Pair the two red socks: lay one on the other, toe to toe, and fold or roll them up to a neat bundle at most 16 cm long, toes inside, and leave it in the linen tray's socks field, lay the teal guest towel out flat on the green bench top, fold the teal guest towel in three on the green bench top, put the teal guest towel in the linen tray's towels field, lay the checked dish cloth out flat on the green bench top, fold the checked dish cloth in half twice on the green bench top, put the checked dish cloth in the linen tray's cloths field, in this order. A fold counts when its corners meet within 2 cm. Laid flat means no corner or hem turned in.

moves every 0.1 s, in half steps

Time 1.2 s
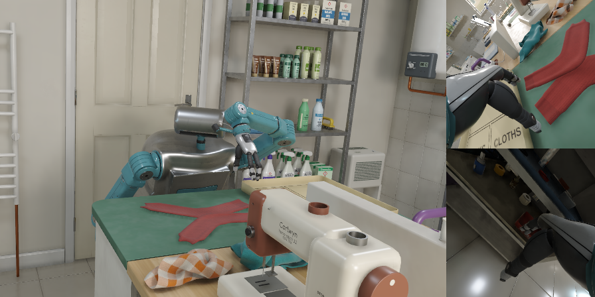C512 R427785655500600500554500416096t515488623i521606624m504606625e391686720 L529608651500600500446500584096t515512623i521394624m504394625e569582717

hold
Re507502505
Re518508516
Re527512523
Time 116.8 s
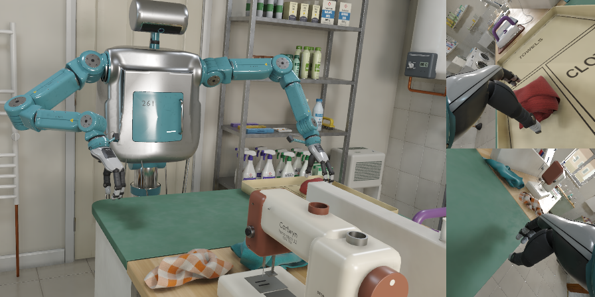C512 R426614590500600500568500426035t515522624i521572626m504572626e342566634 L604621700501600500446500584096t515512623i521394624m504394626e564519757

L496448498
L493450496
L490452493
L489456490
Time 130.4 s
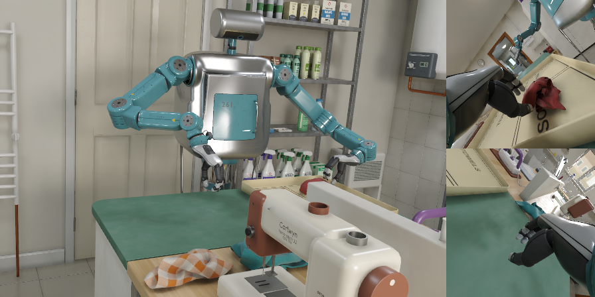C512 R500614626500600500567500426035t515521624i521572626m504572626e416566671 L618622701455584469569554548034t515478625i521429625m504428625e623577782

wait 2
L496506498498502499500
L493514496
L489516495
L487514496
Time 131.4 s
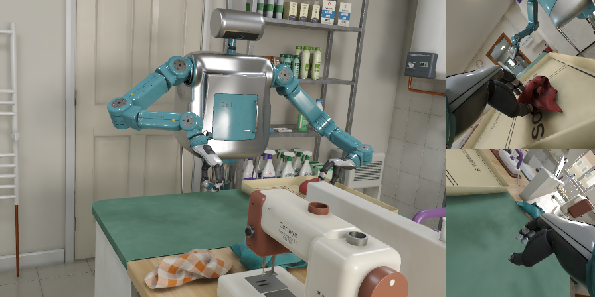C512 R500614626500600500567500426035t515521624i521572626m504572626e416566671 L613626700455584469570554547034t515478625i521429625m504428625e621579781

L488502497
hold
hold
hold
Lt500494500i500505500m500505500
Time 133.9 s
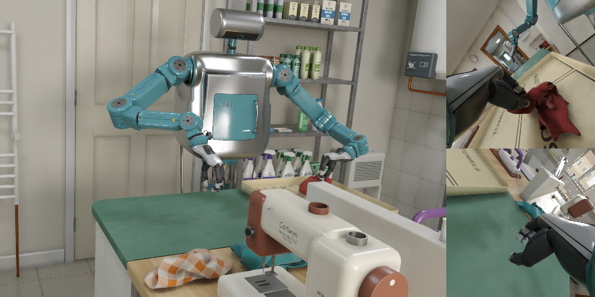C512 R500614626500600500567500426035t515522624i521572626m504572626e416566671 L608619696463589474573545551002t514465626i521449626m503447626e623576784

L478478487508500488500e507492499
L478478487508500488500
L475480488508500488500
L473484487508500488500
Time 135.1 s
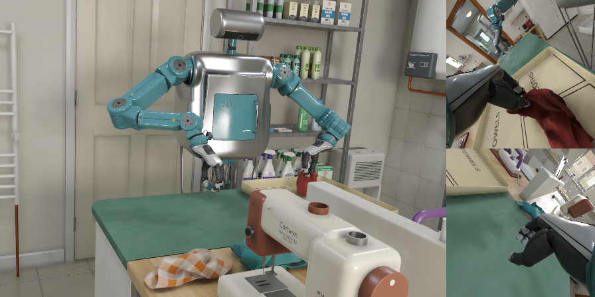C512 R500614626500600500567500426035t515522624i521572626m504572626e416566671 L591614688489599492581513557002t514465626i521449626m503448626e626573774

L475504488507500490500
hold
hold
hold
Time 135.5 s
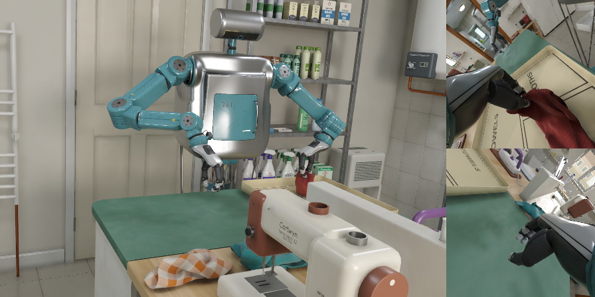C512 R500614626500600500567500426035t515521624i521572626m504572626e416566671 L589615687493600495582509557002t514465626i521449626m503448625e626574770

hold
hold
L487508489503500495500
L476516481506500492500
L470518479507500490500
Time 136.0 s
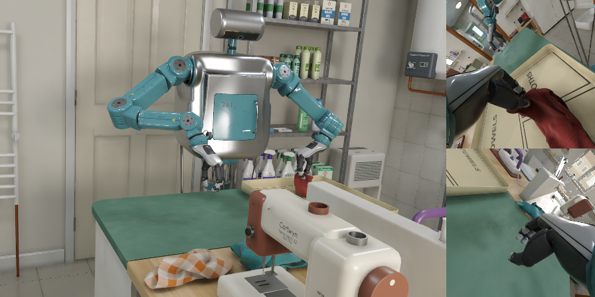C512 R500614626500600500567500426035t515521624i521572626m504572626e416566671 L586616685496600497582505557002t514465626i521449626m503448625e624575767

L473518482508500488500
L476518481506500487500
L478520482507502490500
L479520483506502492500
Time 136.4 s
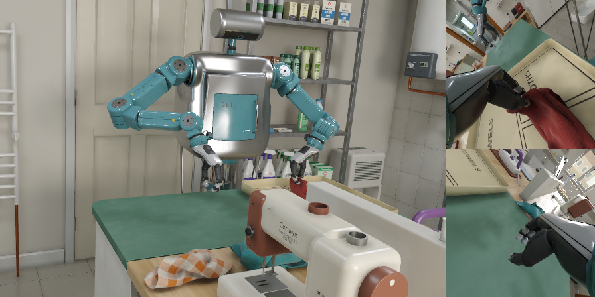C512 R500614626500600500567500426035t515521624i521572626m504572626e416566671 L581621681504600502582495556001t514465626i521449626m503448625e621578759

L481520484504500493500
L481520484504500493500
L482524487505500494500
L484524488505500494500
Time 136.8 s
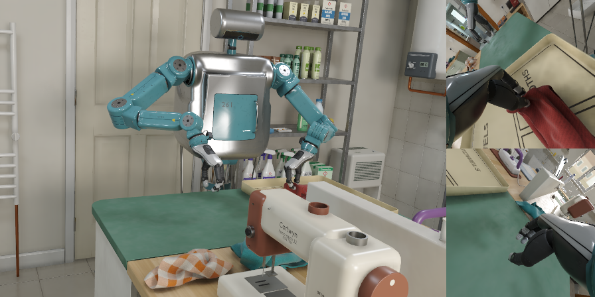C512 R500614626500600500567500426035t515522624i521572626m504572626e416566671 L577625678509599506582489556001t514465626i521450626m503448625e617580753

L486526488503500495500
L487528489
L488530492
L494520495
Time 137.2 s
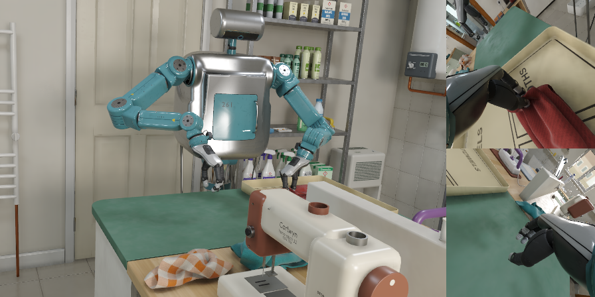C512 R500614626500600500567500426035t515521624i521572626m504572626e416566671 L575631676512599507582486556001t514465626i521450626m503448625e614582751

L496506498
hold
hold
L508478506499500502500
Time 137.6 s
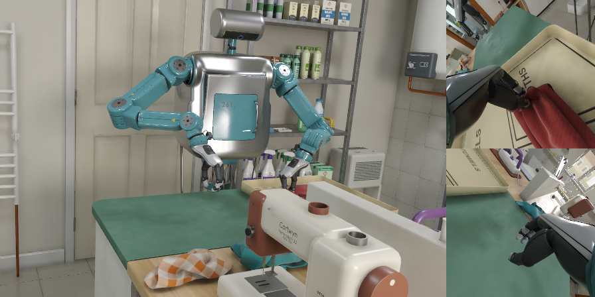C512 R500615626500600500567500426035t515521624i521572626m504572626e416566671 L574632676512599507582486556001t514465626i521449626m503448625e613582750

L515456510497500505500
L520448510496500507500
L522450511497498505500
L522452518497500505500
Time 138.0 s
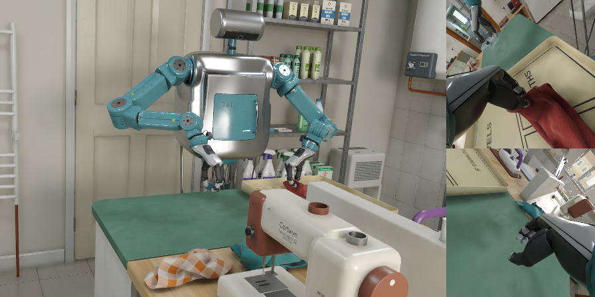C512 R500614626500600500567500426035t515522624i521572626m504572626e416566671 L579621678507600505582491557001t514465626i521449626m503448625e618579754

L521452521496500507500
L523452522496500507500
L524452519496502507500
L527454518496502505500
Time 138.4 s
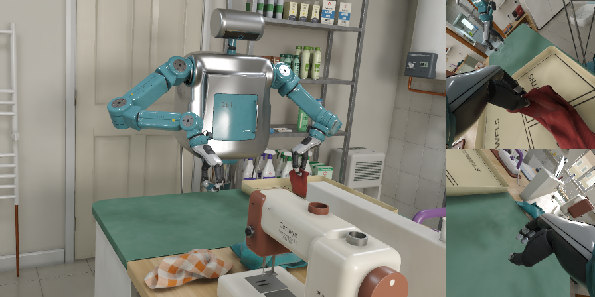C512 R500614626500600500567500426035t515521624i521572626m504572626e416566671 L583610683502600501583497556001t514465626i521449626m503448625e623575759

L530454517496502505500
L529456519496502507500
L531456519496502507500
L532458520496502507500
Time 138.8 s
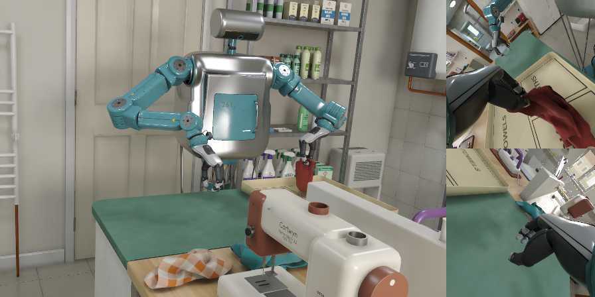C512 R500614626500600500567500426035t515522624i521572626m504572626e416566671 L590601687498600498584503555001t514465626i521449626m503448625e628570764

L532460520496502507500
L533464523497502505500
L535468524497502505500
L535472524497502505500
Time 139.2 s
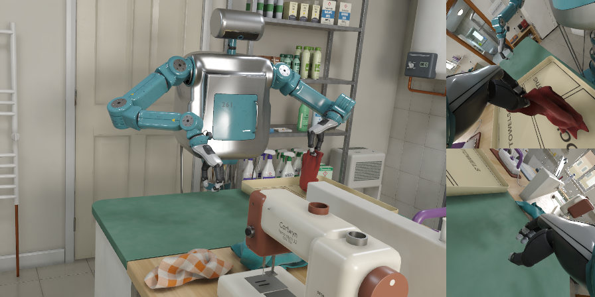C512 R500614626500600500567500426035t515521624i521572626m504572626e416566671 L597593691493600496584508553001t514465626i521449626m503448626e632565770

L535476524
L536476527499502502500
L538476527499502502500
L540478527498502504500
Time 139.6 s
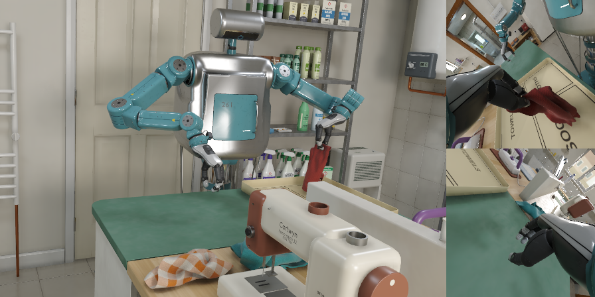C512 R500614626500600500567500426035t515521624i521572626m504572626e416566671 L605588697492599494585510552001t514465626i521449626m503448626e634560777

L543480526
L543482526499502502500
L543482526499502502500
L546484529499502502500
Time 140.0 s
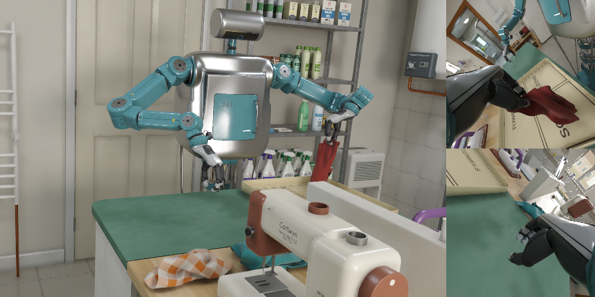C512 R500614626500600500567500426035t515521624i521572626m504572626e416566671 L614584702490599493585512551001t514465626i521449626m503448626e636555782

L545488531501502503500
L528492520
L510498507500500500500
L500500500
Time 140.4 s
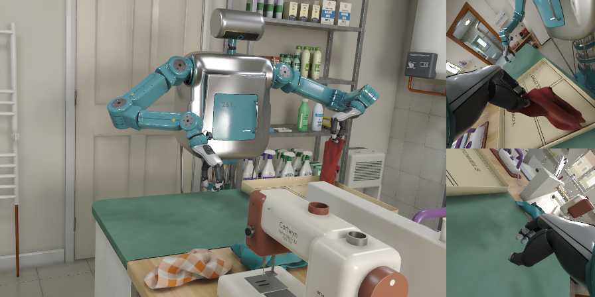C512 R500615626500600500567500426035t515522624i521572626m504572626e416566671 L619582706489599493585513551001t514465626i521449626m503448626e636552786

hold
hold
hold
hold
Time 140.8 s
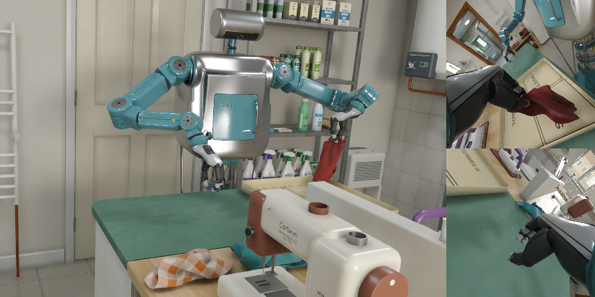C512 R500614626500600500567500426035t515521624i521572626m504572626e416566671 L619582706489599493585513551001t514465626i521449626m503448626e636552786

hold
hold
hold
hold
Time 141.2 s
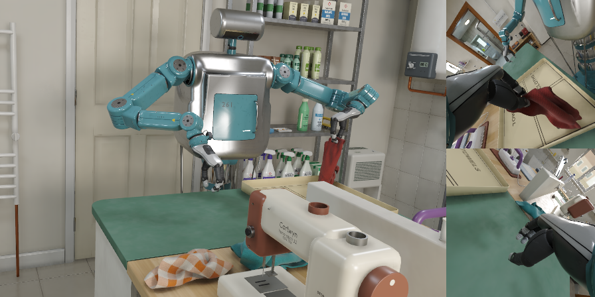C512 R500614626500600500567500426035t515522624i521572626m504572626e416566671 L619582706489599493585513551001t514465626i521449626m503448626e636552786

hold
hold
hold
hold
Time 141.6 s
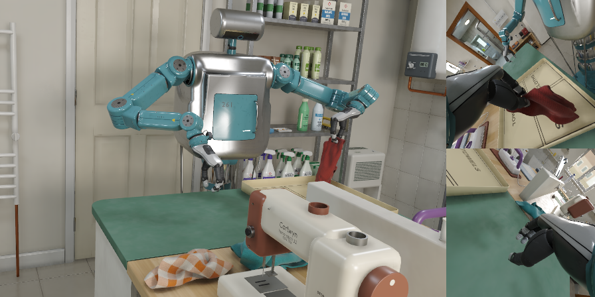C512 R500614626500600500567500426035t515521624i521572626m504572626e416566671 L619582706489599493585513551001t514465626i521449626m503448626e636552786

hold
hold
hold
hold
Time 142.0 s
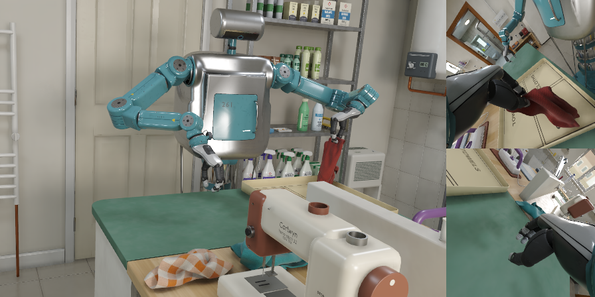C512 R500614626500600500567500426035t515522624i521572626m504572626e416566671 L619582706489599493585513551001t514465626i521449626m503448626e636552786

hold
hold
hold
hold
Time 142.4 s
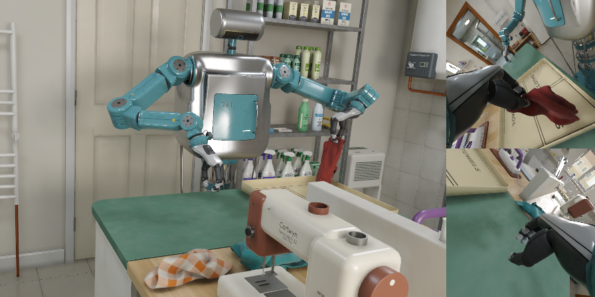C512 R500614626500600500567500426035t515521624i521572626m504572626e416566671 L619582706489599493585513551001t514465626i521449626m503448626e636552786

hold
hold
hold
hold
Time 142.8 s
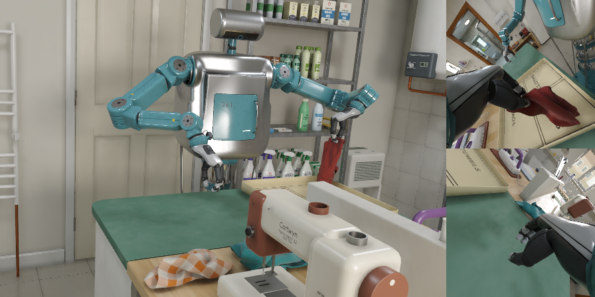C512 R500614626500600500567500426035t515522624i521572626m504572626e416566671 L619582706489599493585513551001t514465626i521449626m503448626e636552786

hold
hold
hold
hold
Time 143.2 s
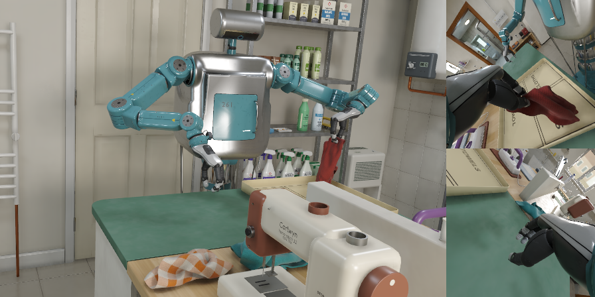C512 R500614626500600500567500426035t515521624i521572626m504572626e416566671 L619582706489599493585513551001t514465626i521449626m503448626e636552786

hold
hold
hold
hold
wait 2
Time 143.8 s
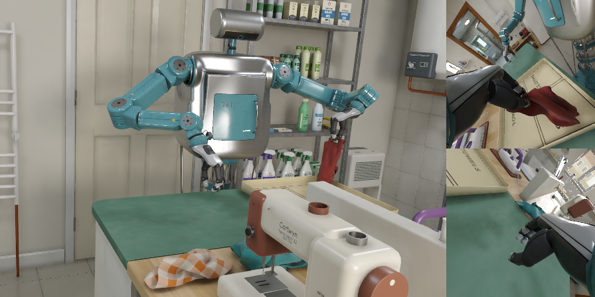C512 R500614626500600500567500426035t515521624i521572626m504572626e416566671 L619582706489599493585513551001t514465626i521449626m503448626e636552786

hold
hold
hold
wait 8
L500514496
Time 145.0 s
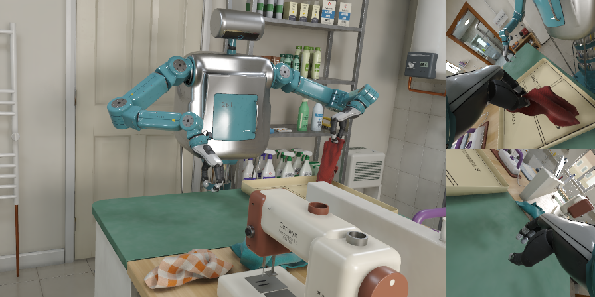C512 R500614626500600500567500426035t515522624i521572626m504572626e416566671 L619582706489599493585513551001t514465626i521449626m503448626e636552786

L498526490501500498500
L495532488502500496500
L494530490502500496500
L491530491502500496500
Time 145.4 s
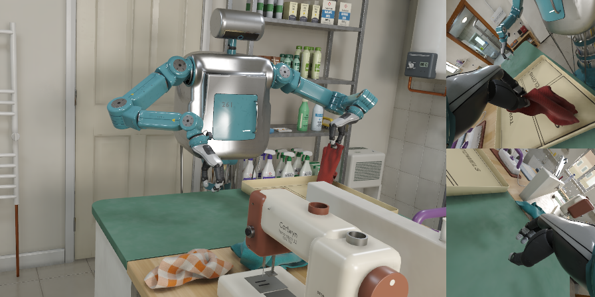C512 R500615626500600500567500426035t515521624i521572626m504572626e416566671 L618588704491599494586511551001t514465626i521449626m503448626e636555784

L491530491502500496500
L490530488502500496500
L488532488502502496500
L485532486503502495500
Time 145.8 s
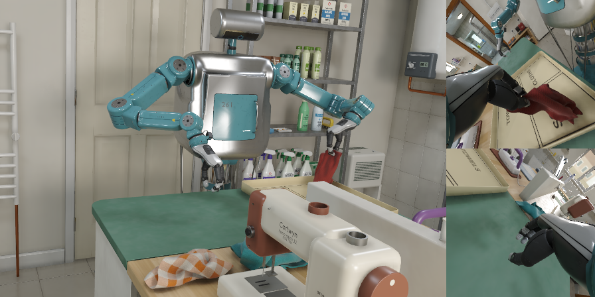C512 R500614626500600500567500426035t515522624i521572626m504572626e416566671 L616595701493600496586508550001t514465626i521449626m503448626e635558782

L481530484503500495500
L481528484502500496500
L481526484502502496500
L481526484502500496500
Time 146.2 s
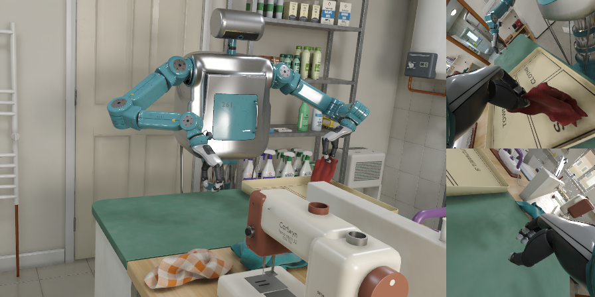C512 R500614626500600500567500426035t515522624i521572626m504572626e416566671 L612601698497600498587504550001t514465626i521449626m503448626e633562778

L478528485502500496500
L476528481502502496500
L474528481502502496500
L477526480503500495500
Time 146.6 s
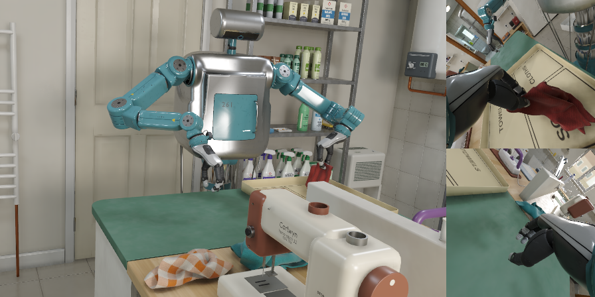C512 R500614626500600500567500426035t515522624i521572626m504572626e416566671 L607608694499600499587501549001t514465626i521449626m503448626e631566774

L477526480503500495500
L476526481
L476526481502502496500
L477526480503502495500
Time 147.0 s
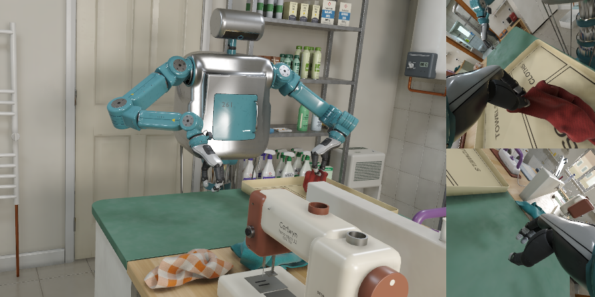C512 R500614626500600500567500426035t515521624i521572626m504572626e416566671 L602613690503600501587497549001t514465626i521449626m503448626e629570769

L476528477
L473528478502500496500
L472526480502500496500
L474524481502500496500
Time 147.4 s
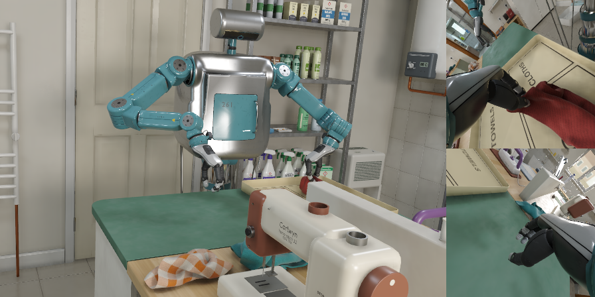C512 R500614626500600500567500426035t515522624i521572626m504572626e416566671 L597619686506600503587494548001t514465626i521449626m503448625e625574763

L476524481503502495500
L476526481
L476528481502500496500
L476528481502500496500
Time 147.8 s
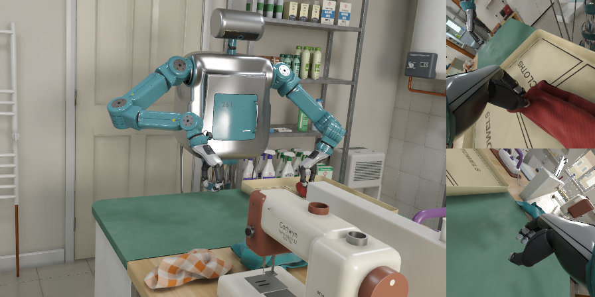C512 R500614626500600500567500426035t515522624i521572626m504572626e416566671 L592624682508600505588491547001t514465626i521449626m503448625e622577758

L478526480503500495500
L478528482
L478528487500500496500
L486518493
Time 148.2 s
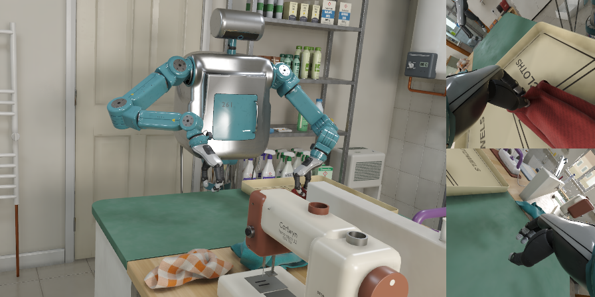C512 R500615626500600500567500426035t515522624i521572626m504572626e416566671 L587631678512599506587487547001t514465626i521449626m503448625e618579753

hold
hold
hold
L500502500502500501500t505461482i498523489
Lt503473489i499512494m502504497
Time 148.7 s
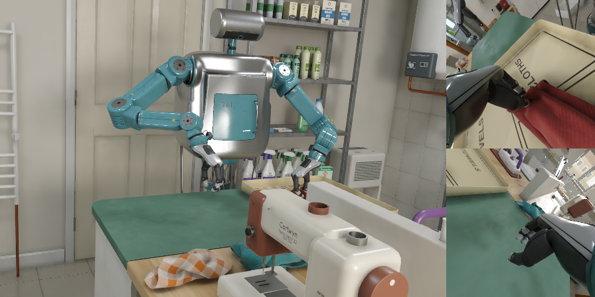C512 R500614626500600500567500426035t515522624i521572626m504572626e416566671 L586632678512599506587486547001t514465626i521449626m503448625e617580753

L500500500500500500500t501497497i500491501m501489500
Lt501514498i500479500m501483500
Lt501518499i500480500m500485499
Lt500520500i500480498m500484500
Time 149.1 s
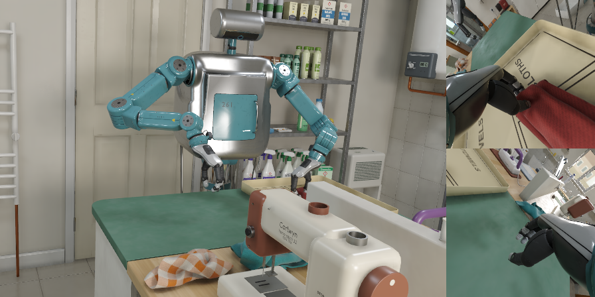C512 R500614626500600500567500426035t515522624i521572626m504572626e416566671 L586632678512599506587486547025t515473624i521433626m504433625e617580753

Lt500509500i500491499m500492500
Lt500502500i500498499
hold
hold
Lt500499500
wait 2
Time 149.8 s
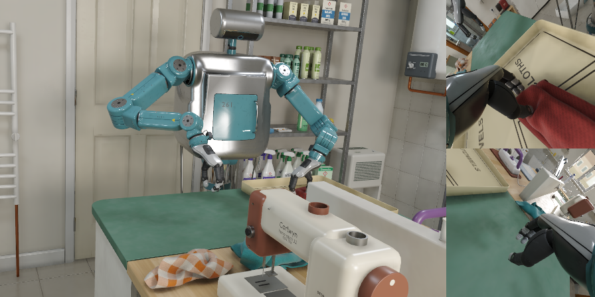C512 R500614626500600500567500426035t515522624i521572626m504572626e416566671 L586632678512599506587486547040t515481624i521426625m504425625e617580753

L502476501498498504500
L502454501496496507500
L504454502496494507500
L503464504496494507500e505498513
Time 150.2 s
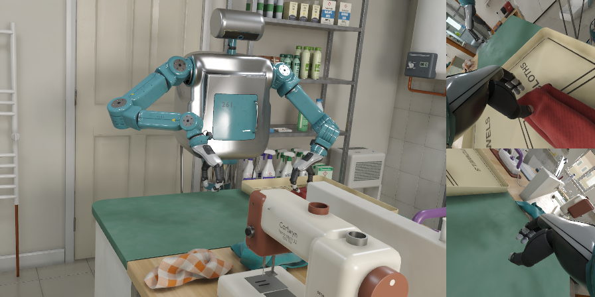C512 R500614626500600500567500426035t515521624i521572626m504572626e416566671 L587625678508600505586490550040t515481624i521426625m504425625e619578754

L505476507496494507500
L508486511497492505500
L516490517498490504500
L522490524499490502500
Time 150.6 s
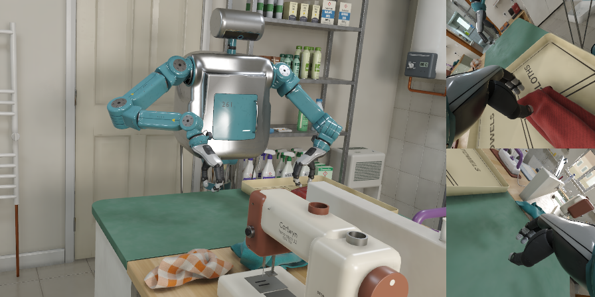C512 R500615626500600500567500426035t515522624i521572626m504572626e416566671 L588621680504600503583495555040t515481624i521426625m504425625e621578759

L529492528497492501500
L532494529496492503500
L539496535498490504500
L547498541498490504500
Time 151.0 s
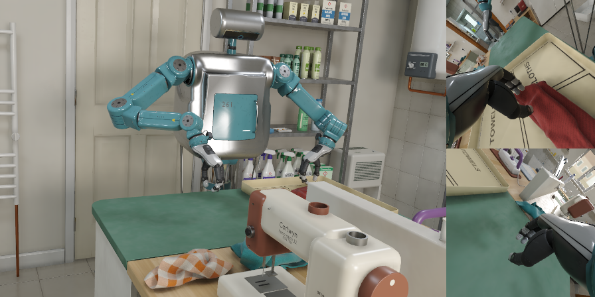C512 R500615626500600500567500426035t515522624i521572626m504572626e416566671 L596619687502600501579497561040t515481624i521426625m504425625e625575768

L551496545498492504500
L550494544498492504500
L531496527
L510500507500498500500
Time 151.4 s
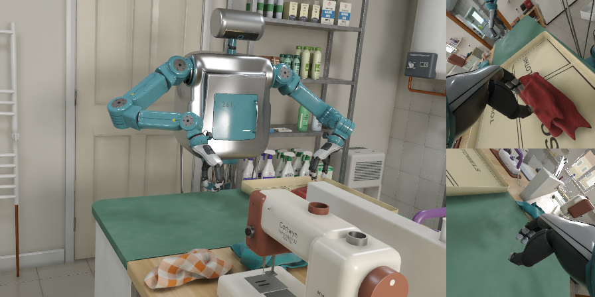C512 R500614626500600500567500426035t515522624i521572626m504572626e416566671 L605618695500600500576500565040t515481624i521426625m504425625e628570779

hold
L498500499
L501500503t500498500i500501500m500503500
L508508511500496500500t500492500i500507500m500508500
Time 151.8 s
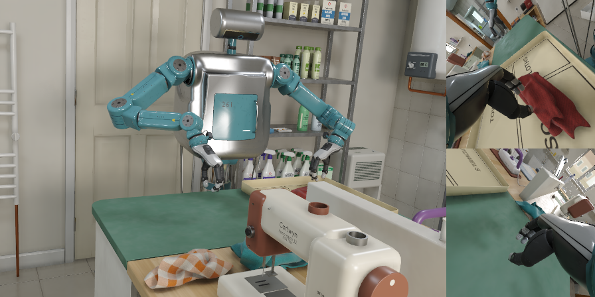C512 R500614626500600500567500426035t515522624i521572626m504572626e416566671 L605618695500600500576500565040t515481624i521426625m504426625e628570779

L514518518500492500500t500489500i500511500m500511500
L516522521500488500500t500498500i500501500m500501500
L518520522500488500500t501488497i500507498m500504498
L516518521500490500500t500498500i500502500m500503500
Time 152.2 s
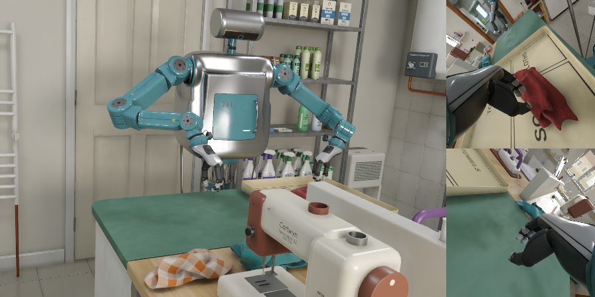C512 R500614626500600500567500426035t515522624i521572626m504572626e416566671 L608622699500600500571500571025t516473624i521432625m504432625e628569785

L516516521500490500500t500494499i500504500m500503500
L509510513t501487496i500509498m500505499
Lt499501501i501501501m500501500
Lt500496499i500503499m500503499
